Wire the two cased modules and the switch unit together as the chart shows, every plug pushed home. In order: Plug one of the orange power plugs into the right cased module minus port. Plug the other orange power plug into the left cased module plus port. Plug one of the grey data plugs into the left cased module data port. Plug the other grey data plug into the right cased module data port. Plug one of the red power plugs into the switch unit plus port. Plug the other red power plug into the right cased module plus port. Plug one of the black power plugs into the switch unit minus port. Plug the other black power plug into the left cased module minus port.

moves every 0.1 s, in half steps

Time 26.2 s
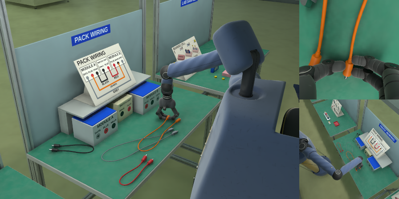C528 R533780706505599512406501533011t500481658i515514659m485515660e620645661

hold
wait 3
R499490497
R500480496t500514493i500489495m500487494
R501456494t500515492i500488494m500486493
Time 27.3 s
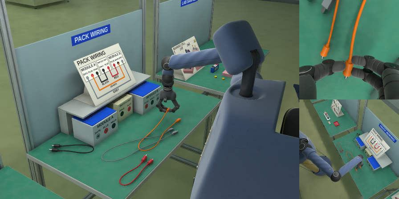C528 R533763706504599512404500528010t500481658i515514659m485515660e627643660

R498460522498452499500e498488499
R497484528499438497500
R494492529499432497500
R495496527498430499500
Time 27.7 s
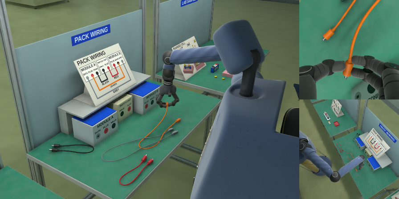C528 R531758712500599512401502487010t500481658i515514659m485515660e628641660

R497494528498430499500
R497494528500430500500
R495494527500430500500
R497496528501432498500e479494504
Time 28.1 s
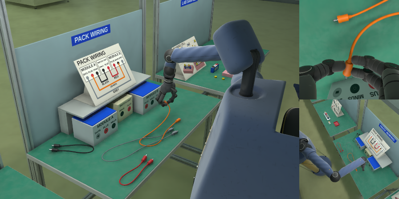C528 R530758718496599509419502441010t500481658i515514659m485515660e627642660

R494498529501436498500e474490505
R488512530500442500500
R483530532500452500500
R478544529503470499500
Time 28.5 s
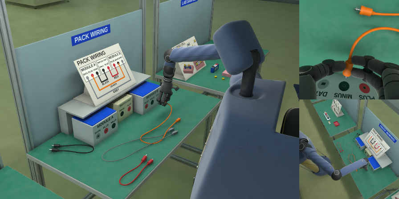C528 R528761725493600506450502413010t500481658i515514659m485515660e621640661

R477548519503488499500
R486530508
R497508501
hold
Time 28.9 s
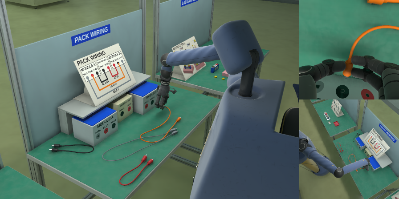C528 R525769728493600506455503411010t500481658i515514659m485515660e614641662

hold
hold
hold
R498498496
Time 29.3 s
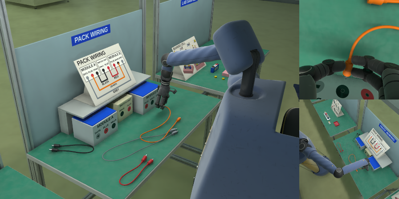C528 R525768728493600507455503411010t500481658i515514659m485515660e614642662

hold
R499496497
hold
hold
R483496508
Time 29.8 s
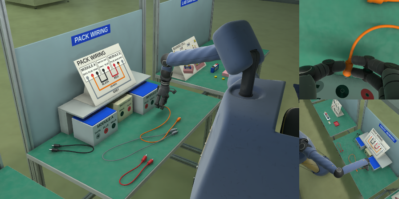C528 R524769728493600507455503411010t500481658i515514659m485515660e614642662

R466496521498500499500
R458496526
R465496523e435518502
R473494517
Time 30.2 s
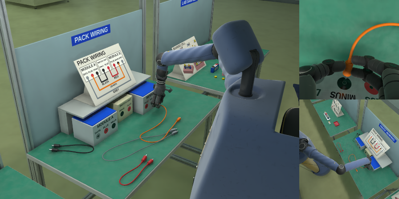C528 R517769733494600506455502411010t500481658i515514659m485515660e603642663

R482496510
R490496505
R496494500
hold
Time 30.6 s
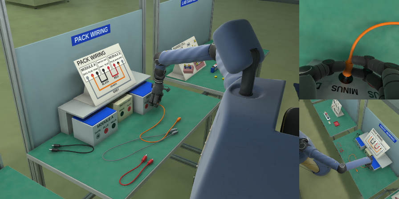C528 R515769735493600506455502411010t500481658i515514660m485515660e599643663

hold
R498496499
R492496502
R485496505
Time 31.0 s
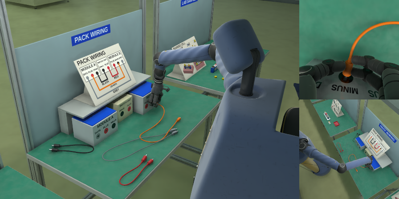C528 R514769736493600506455502411010t500481658i515514660m485514660e599643663

R481496507
R481496507
R480496509
R483496508
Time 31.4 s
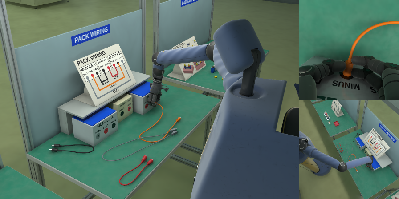C528 R512769737493600506455502411010t500482658i515514660m485515660e595644663

R490496501
R495496497
R499496494
R502496492500500500500
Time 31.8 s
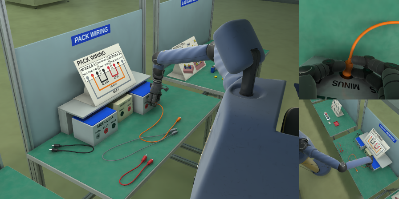C528 R512769737493600506455502411010t500482658i515514660m485515660e596644663

hold
hold
R501486491
R504474490t500510495i500494496m500493496
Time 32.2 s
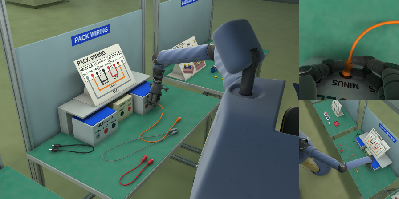C528 R512768737493600506454502411010t500481659i515513660m485514660e597644663

R516454482t500499498i500505499m500505499
R531436472500502500500t500491500i500512500m500512499
R542438462500512500500t500489501i500515501m500514500
R548460459500526500500t500491501m500511501
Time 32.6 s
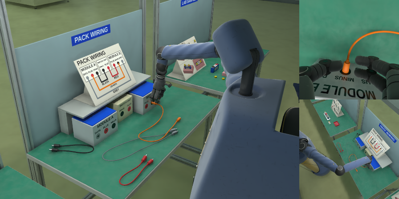C528 R518758731493600507449503414029t500473659i515524659m485524659e608640662

R543482461499540502500i500505501m500505501
R534494464499552502500
R530498462498560499500
R531496458498566499500
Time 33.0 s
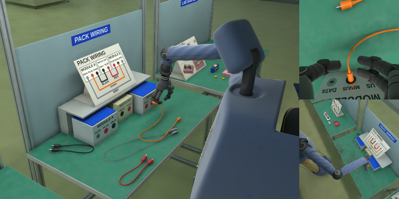C528 R525757724496599509421502439033t500471658i515527660m485527660e619642661

R534494455499568502500e532504494
R537494455501568503500e533502492
R538494458500570500500
R535494458500570500500
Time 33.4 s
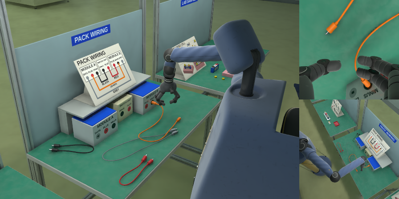C528 R533756716500599511401502485033t500471658i515527660m485527660e628643660

R533496457500570500500
R538504450500566500500
R547522439500558500500
R556542431500548500500
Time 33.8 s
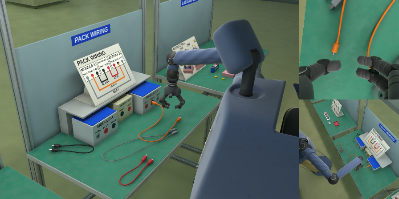C528 R541759705504599511404501530033t500471658i515527660m485527660e635645658

R555546437500528500500
R544538452
R526522474498502499500
hold
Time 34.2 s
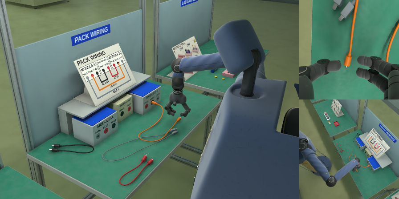C528 R549767698506599511407501538033t500471658i515527660m485527660e642647656

hold
hold
hold
hold
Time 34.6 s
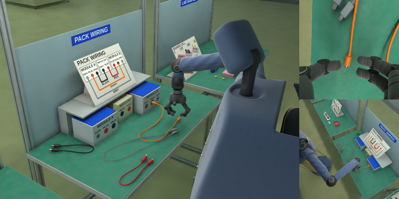C528 R549767698506599510407502538033t500471658i515527660m485527660e642647656

R502494497
hold
R502496497
hold
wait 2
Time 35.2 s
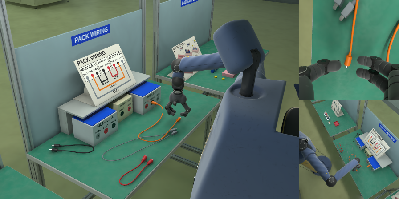C528 R549767698506599510407502538033t500471658i515527660m485527660e642647656

R505530508502502501500
R506562518502504501500
R507568516
R502550508502502501500e477502507
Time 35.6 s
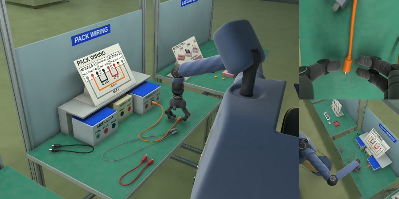C528 R550778701506599510408502540033t500471658i515527660m485527660e639648657

R503524499
hold
Ri500501501
hold
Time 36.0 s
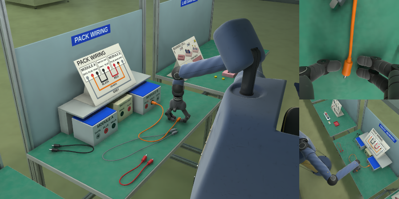C528 R550780701505599511408501540033t500471658i515526659m485527660e638648657

R501500498t500505500i500497501m500496500
Ri500496501m500495500
Rt500505500i500496501m500495500
Rt500503500i500496501m500495500
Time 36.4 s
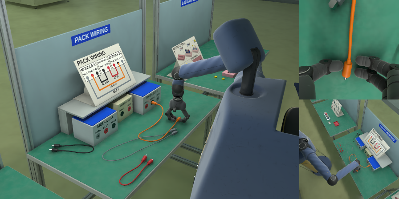C528 R550780701505599511408500540024t500476658i515523659m485523660e638648657

Rt500502500i500496501m500495500
Rt500502500m500495500
Rt500503500i500497501m500495500
Rt500504500i500497501m500495500
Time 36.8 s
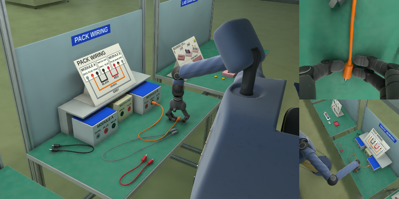C528 R550780701505599511408500540017t500479659i515518659m485517660e638648657

Rt500504500i500497501m500495500
Rt500499500i500497502m500500499
Ri500497501m500501499
Ri500496501
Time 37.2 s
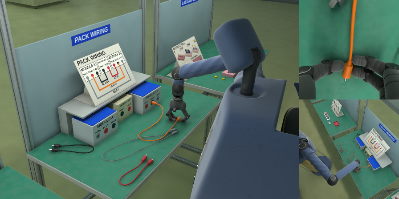C528 R550780701505599511408500540015t500478659i515515659m485517660e638648657

Ri500496501
Ri500500501
Rt500506498i500499500m500497499
Rt500510496i500496498m500493497
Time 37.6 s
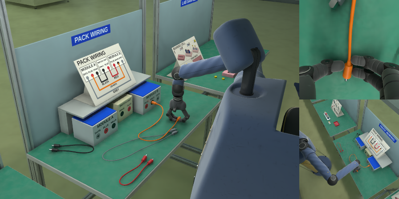C528 R550780701505599511408501540013t500480658i515513659m485517660e638648657

Rt500513494i500493497m500491496
Rm500491496
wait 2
Rm500491496
Ri500492497
R502492497t500514492i500490495m500488494
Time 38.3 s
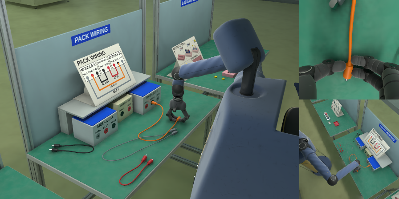C528 R550780701505599511408501540010t500482658i515513659m485516660e638648657

R500486496t500515492i500489495m500487494
R500466496t500514493m500488495
R500440496t500510495i500492497m500491496
R489422495500492500500m500490496
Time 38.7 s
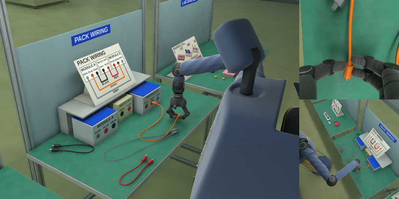C528 R550772701505599511408500540010t500482658i515513659m485516660e641647656

R467418492500480500500t500512494i500491496m500489495
R436430486498464499500t500513493i500489495m500488495
R408454478497450498500t500515491i500488494m500487493
R388472471497438498500t500516491m500486493
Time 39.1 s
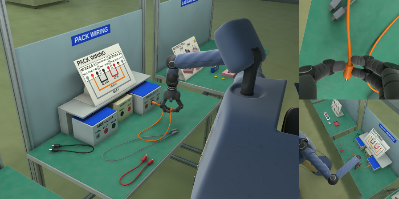C528 R535760698502599511401501512009t500482658i515512660m485516660e636646658

R384482464498434499500i500488494
R387484454497436501500
R390488442497440501500
R396492429498444499500
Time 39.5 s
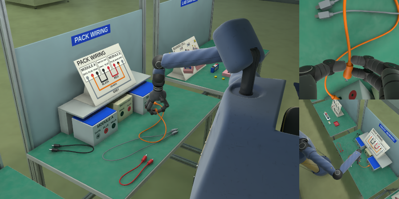C528 R511758688498600509406501467009t500483658i515513660m485516660e619644661

R402496414500450500500
R411498403500456500500
R419500399500460500500
R422502398500462500500
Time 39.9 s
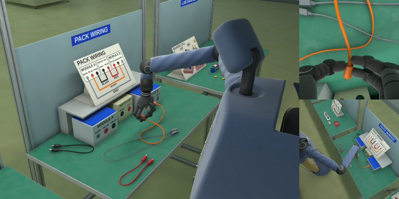C528 R493759668496600509421502439009t500483658i515513660m485516660e603645663

R426500398500464500500
R428498399499464502500
R428496399499464502500
R428500399500466500500
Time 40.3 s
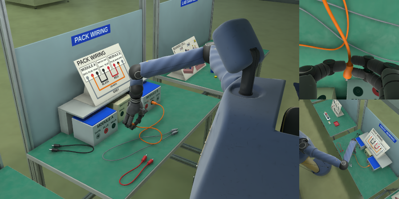C528 R477759647494600507440502420009t500483658i515513660m485516660e588646662

R428506404500466500500
R427516424500470500500t500514492m500487494
R425528454500478500500t500512493i500490495m500489494
R433538483499488502500t500511494i500491496m500489495
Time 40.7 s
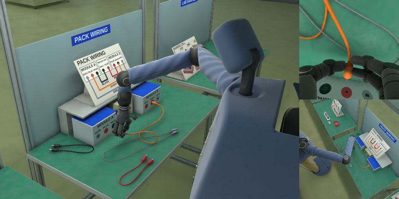C528 R462764634493600507456503410009t500482658i515513660m485516661e570649660

R449540504499494502500t500512493i500490495
R469528512t500514493i500489495m500487494
R488512509t500515492i500488494m500486493
Rt500514492
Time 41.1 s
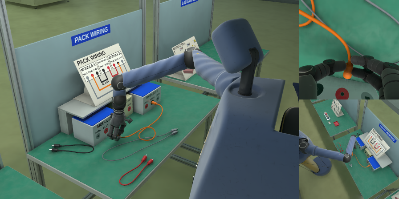C528 R456770637493600506457502410009t500483659i515512660m485516661e563652658

Rt500511493i500491495m500489494
Rm500489495
hold
hold
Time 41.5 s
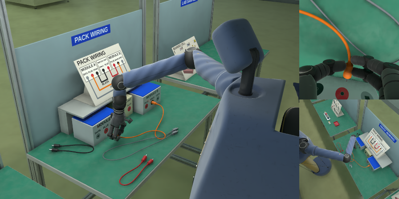C528 R456770636493600506457502410009t500482659i515512660m485516661e563652658

hold
hold
hold
R483492508500504500500
R466490521500510500500
